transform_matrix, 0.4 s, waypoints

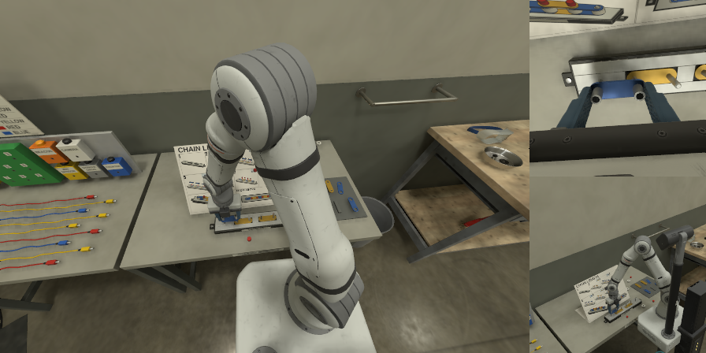R 349 254 932, 0 0 -100, 3 -100 0, 63. Base. Camera 0 144 1580, 64 -5 -77, -8 -100 0
matrix: 1.000 0.029 0.000 0.349 0.029 -1.000 0.000 0.254 0.000 0.000 -1.000 0.932; gripper: 0.063
base: 0.000 0.000 0.000

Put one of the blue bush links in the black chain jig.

matrix: 1.000 0.029 0.000 0.349 0.029 -1.000 0.000 0.255 0.000 0.000 -1.000 0.921; gripper: 0.054
